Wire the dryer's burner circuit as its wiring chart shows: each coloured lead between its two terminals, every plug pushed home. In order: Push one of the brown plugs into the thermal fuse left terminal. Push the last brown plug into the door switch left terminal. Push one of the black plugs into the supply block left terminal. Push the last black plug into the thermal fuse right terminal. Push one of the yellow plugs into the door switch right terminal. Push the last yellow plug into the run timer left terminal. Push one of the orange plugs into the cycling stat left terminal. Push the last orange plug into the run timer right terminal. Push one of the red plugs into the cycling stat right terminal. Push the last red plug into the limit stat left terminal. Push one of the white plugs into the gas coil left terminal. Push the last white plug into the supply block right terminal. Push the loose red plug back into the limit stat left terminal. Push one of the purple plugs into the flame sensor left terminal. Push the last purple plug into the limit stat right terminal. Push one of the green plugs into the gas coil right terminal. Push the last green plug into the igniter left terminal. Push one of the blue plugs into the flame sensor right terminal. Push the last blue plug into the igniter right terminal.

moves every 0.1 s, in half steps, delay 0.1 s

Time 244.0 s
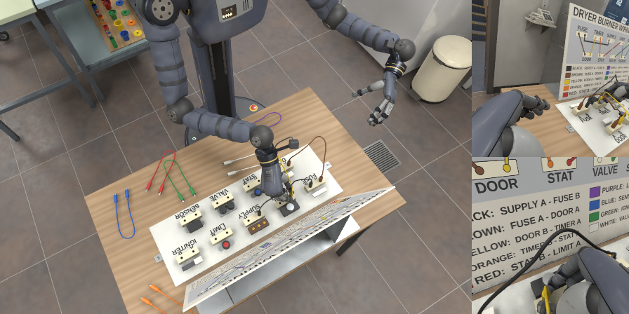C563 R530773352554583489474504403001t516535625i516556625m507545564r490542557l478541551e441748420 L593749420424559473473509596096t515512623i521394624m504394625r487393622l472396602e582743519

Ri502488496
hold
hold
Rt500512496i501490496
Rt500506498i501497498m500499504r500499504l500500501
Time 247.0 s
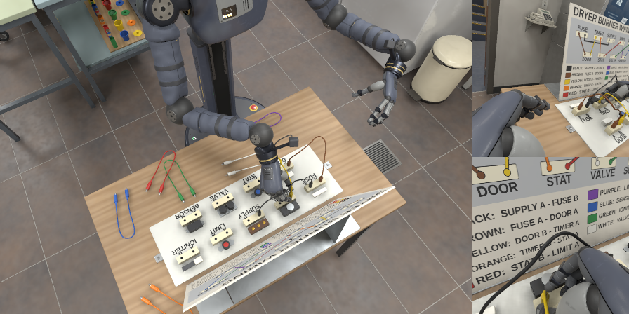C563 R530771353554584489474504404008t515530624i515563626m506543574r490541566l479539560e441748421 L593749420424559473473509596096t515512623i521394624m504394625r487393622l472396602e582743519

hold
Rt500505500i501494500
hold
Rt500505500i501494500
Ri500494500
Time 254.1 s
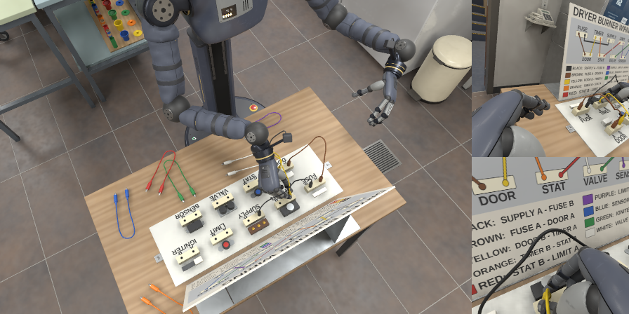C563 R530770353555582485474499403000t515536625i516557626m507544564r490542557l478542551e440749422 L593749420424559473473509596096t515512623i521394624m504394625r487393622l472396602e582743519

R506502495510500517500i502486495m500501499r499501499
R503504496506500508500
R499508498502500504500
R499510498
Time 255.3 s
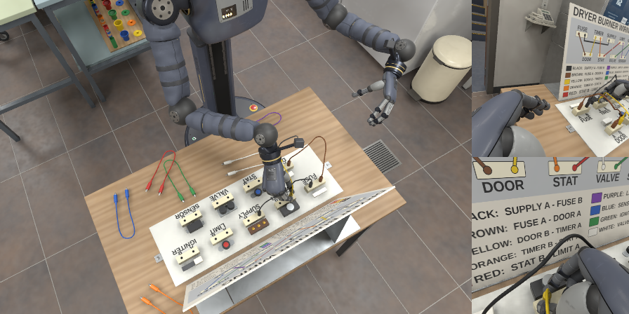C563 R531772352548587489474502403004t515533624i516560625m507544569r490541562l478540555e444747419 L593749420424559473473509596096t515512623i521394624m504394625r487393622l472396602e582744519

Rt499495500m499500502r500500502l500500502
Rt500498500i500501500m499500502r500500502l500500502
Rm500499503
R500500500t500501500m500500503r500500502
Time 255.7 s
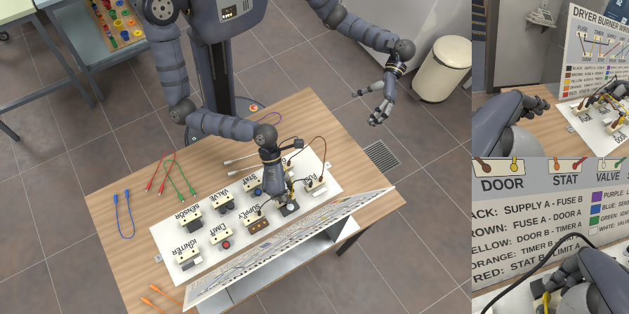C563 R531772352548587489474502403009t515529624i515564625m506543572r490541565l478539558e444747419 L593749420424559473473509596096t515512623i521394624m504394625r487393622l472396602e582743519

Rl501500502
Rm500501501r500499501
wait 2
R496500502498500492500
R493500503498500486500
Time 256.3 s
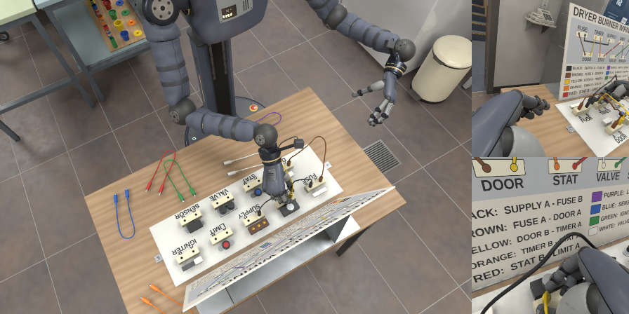C563 R531772352549587489474502403009t515530624i515564625m506544574r490540566l479539560e443747419 L593749420424559473473509596096t515512623i521394624m504394625r487393622l472396602e582743519

R492498506497500484500
R494498505497500484500
hold
hold
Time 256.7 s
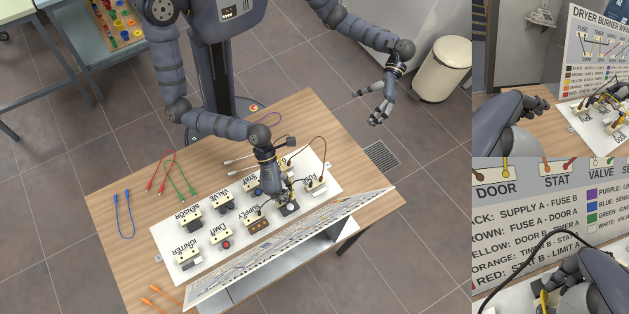C563 R529771353558580487475503403009t515530624i515564625m506544574r490540566l479539560e439750422 L593749420424559473473509596096t515512623i521394624m504394625r487393622l472396602e582743519

hold
hold
hold
R503500501
hold
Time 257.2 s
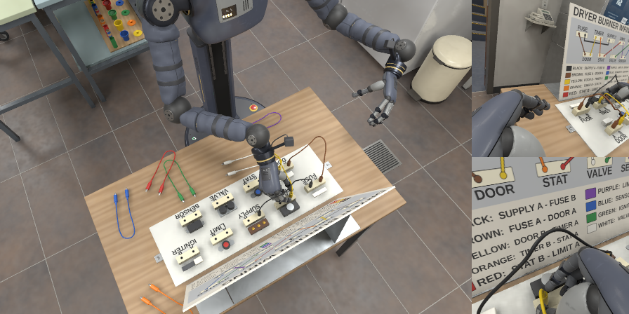C563 R530771353558580487474503403009t515530624i515564625m506544574r490540566l479539560e439750422 L593749420424559473473509596096t515512623i521394624m504394625r487393622l472396602e582743519

R502500499
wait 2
Rt500503500i500497500
Rt500504500i500496500
hold
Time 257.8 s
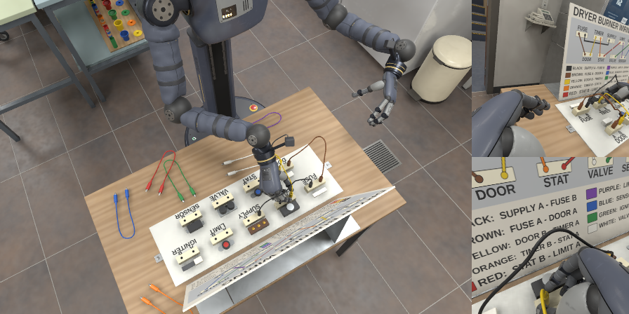C563 R530771353558580487475503403005t515532624i516562625m506544574r490540566l479539560e439749422 L593749420424559473473509596096t515512623i521394624m504394625r487393622l472396602e582743519

Rt500504500i500496500
Rt500504500i500496500
Rt500499500i500496500
Rt500502500i500498500
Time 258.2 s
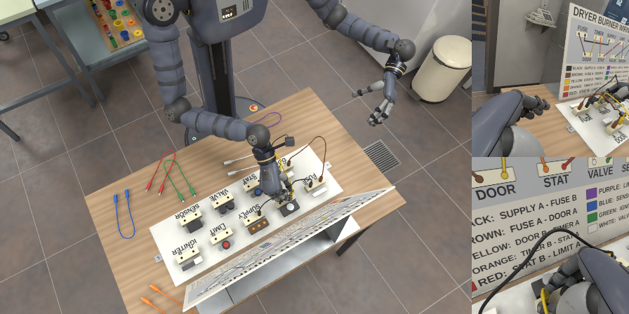C563 R530771353558580487475503403002t515534625i516559626m506544574r490540566l479539560e439749422 L593749420424559473473509596096t515512623i521394624m504394625r487393622l472396602e582743519

Rt501507498i501494498m500500499r500500499l500500499
Rt501511497i502491497m500500497r500500497l500500497
hold
Rm500500497r500500497l501500497
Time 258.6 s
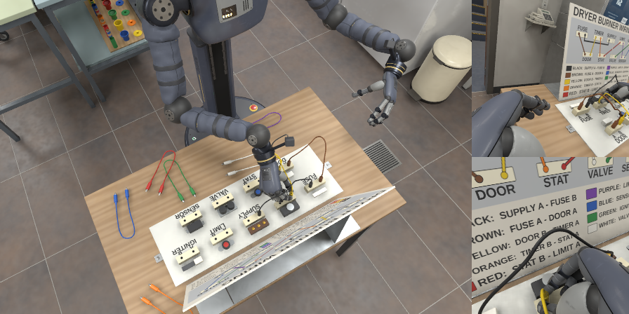C563 R530771353558580487474503403001t515535624i517557625m506544571r490540563l479539557e439749422 L593749420424559473473509596096t515512623i521394624m504394625r487393622l472396602e582743519

Rm500500497r500500497l501501498
Rm500500497l501501498
Rt501511497i501490497m500500497r500500497l500500498
R500502500t501514495i501487495m500500497l500500498
R500504500t501515495i502486495m500500497r500501497l500500498
R499506498m500500497l500501498
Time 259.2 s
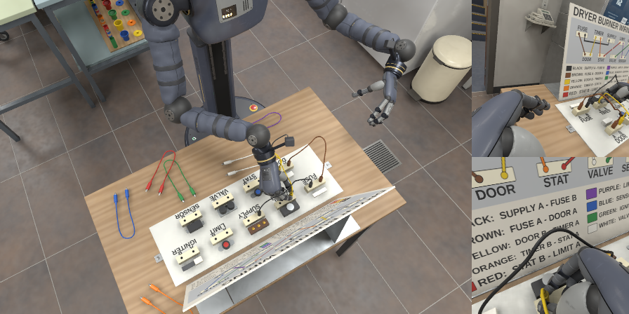C563 R530771353558580487475503403000t515536624i516557625m507544566r490540559l479540553e439750422 L593749420424559473473509596096t515512623i521394624m504394625r487393622l472396602e582743519

R499508498m500500497r500501498
R500510500r500501498l500501499
R500512500500500500500m500501498l500501499
hold
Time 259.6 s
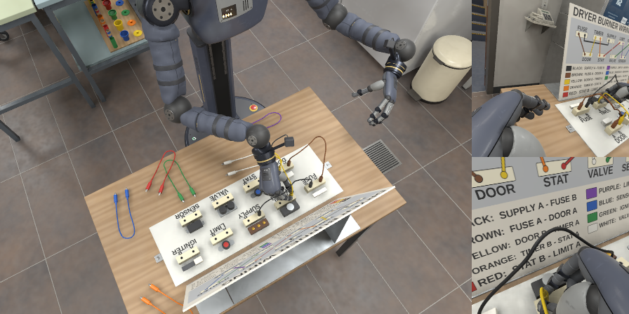C563 R530772353559580486475502403000t516536624i517557625m507545563r490541557l478542551e439750423 L593749420424559473473509596096t515512623i521394624m504394625r487393622l472396602e582743519

Rr500502499
hold
hold
R498514501
R498516501
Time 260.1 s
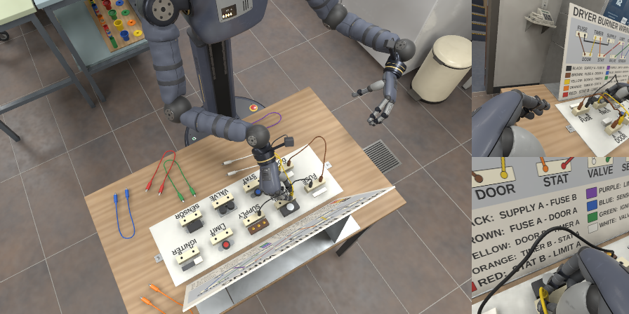C563 R530772353559579486475502403000t516536624i517557625m507545563r490543556l478542551e439750423 L593749420424559473473509596096t515512623i521394624m504394625r487393622l472396602e582743519

R498516501
R500516500
hold
R501516502
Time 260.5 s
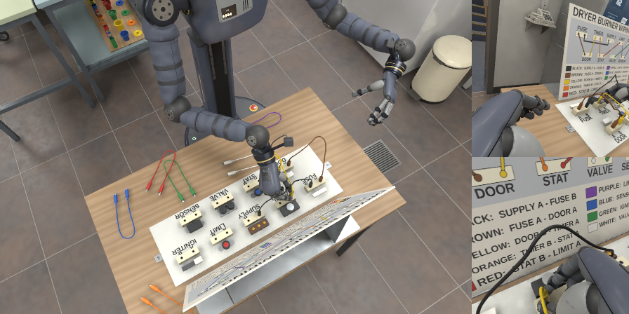C563 R530772353559579486475502403000t516536624i517557625m507545563r490543556l478542551e439750423 L593749420424559473473509596096t515512623i521394624m504394625r487393622l472396602e582743519

hold
hold
R498518501
hold
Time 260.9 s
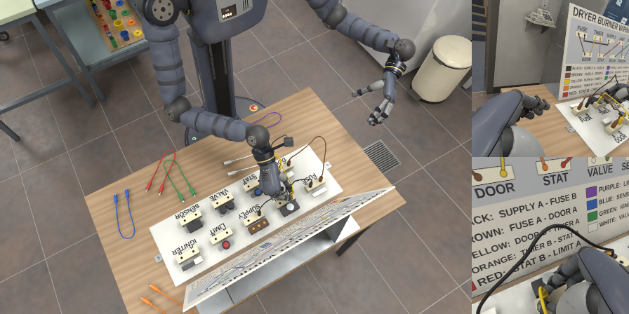C563 R530772353559579486475502403000t516536624i517557625m507545563r490543556l478542551e439750423 L593749420424559473473509596096t515512623i521394624m504394625r487393622l472396602e582743519

R498518501
hold
hold
R498514501
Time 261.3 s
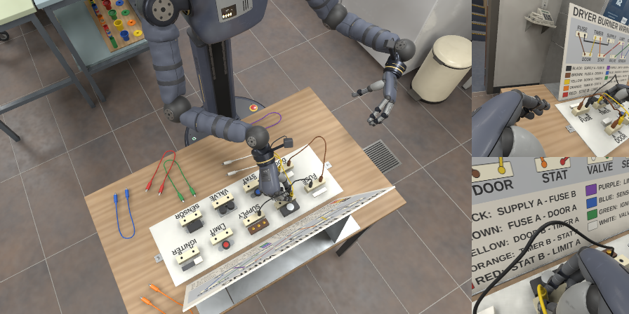C563 R530773353559580486475502403000t515536624i517557625m507545563r490543556l478542551e438750423 L593749420424559473473509596096t515512623i521394624m504394625r487393622l472396602e582743519

hold
R498514501
hold
R500512500
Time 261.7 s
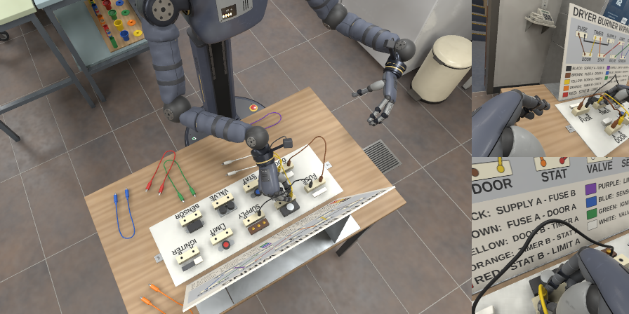C563 R529774353559579486475502403000t515536624i517557625m507545563r490543556l478542551e438750423 L593749420424559473473509596096t515512623i521394624m504394625r487393622l472396602e582743519

hold
hold
R500508500
R501504502
R503502501
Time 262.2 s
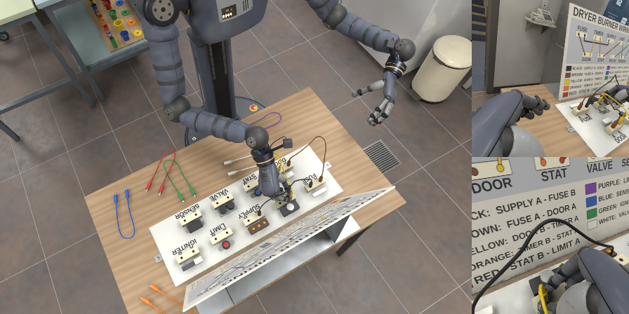C563 R529774353559580486475502403000t515536624i517557625m507545563r490543556l478542551e438750423 L593749420424559473473509596096t515512623i521394624m504394625r487393622l472396602e582743519

R502498499
R500496500
R500496500
R502496499
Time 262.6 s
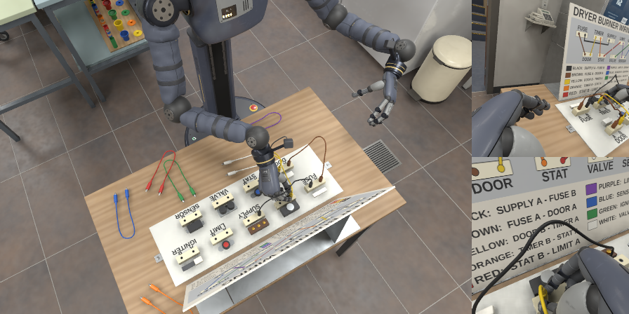C563 R529774353558580487475503403000t515536624i517557625m507545563r490543556l478542551e438750423 L593749419424559473473509596096t515512623i521394624m504394625r487393622l472396602e582744519

hold
R500496500
hold
hold
hold
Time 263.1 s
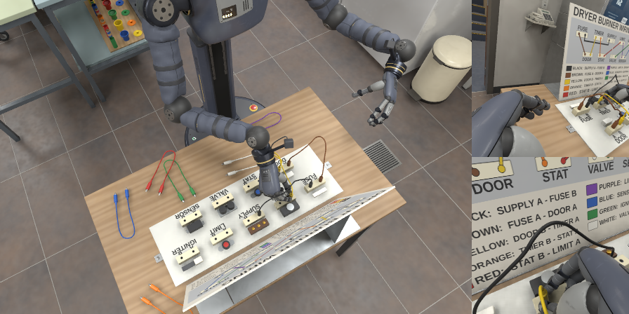C563 R530773353558580487475503403000t514536624i516557625m507545563r490543556l478542551e439750423 L593749419424559473473509596096t515512623i521394624m504394625r487393622l472396602e582743519

R500496500t504514496
R500494500
hold
hold
hold
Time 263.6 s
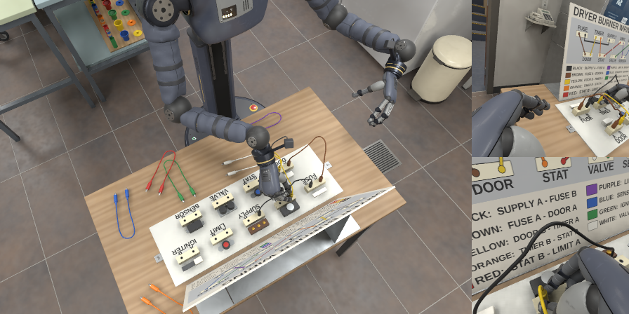C563 R530773353558580487475503403000t514536624i516557625m507545563r490543556l478542551e439750423 L593749419424559473473509596096t515512623i521394624m504394625r487393622l472396602e582743519

Rt502507498i501493498
Rt501500500i500500501
Rt500499500i500501500
R499498503t501497500i500502500
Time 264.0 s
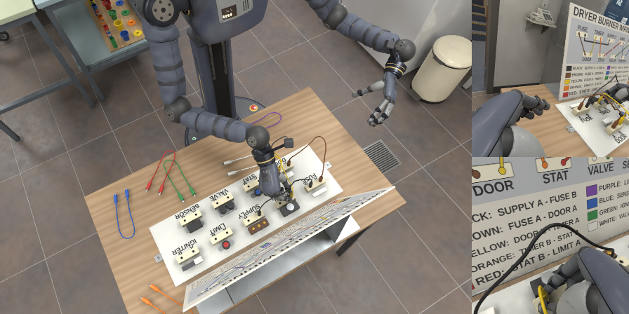C563 R530772352559580487475502403002t514534625i516559626m507545563r490543556l478542551e439750423 L593749420424559473473509596096t515512623i521394624m504394625r487393622l472396602e582743519

Rt501497500i500503499
Rt500494500i499506499m500500502r500499502l500499501
Rt500495500m500497504r500497503l500500503
Rt500497500m500500505r500499505l500499503
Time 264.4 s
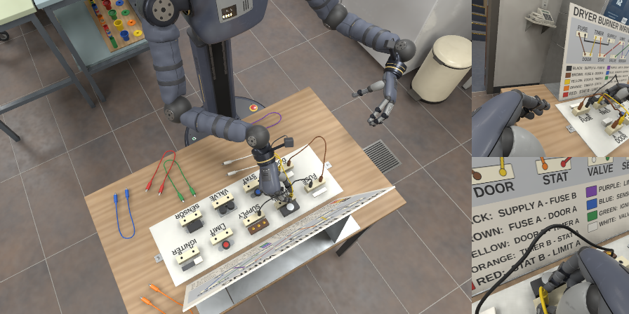C563 R530772353559580487475502403009t514529625i516564625m507544564r490542558l478541552e439750423 L593749419424559473473509596096t515512623i521394624m504394625r487393622l472396602e582743519

Rm500498505r500499503l501497504
Rm500500507r500500502l501498505
Rr499501504l500500503
Rm499501504r500500504l500501503
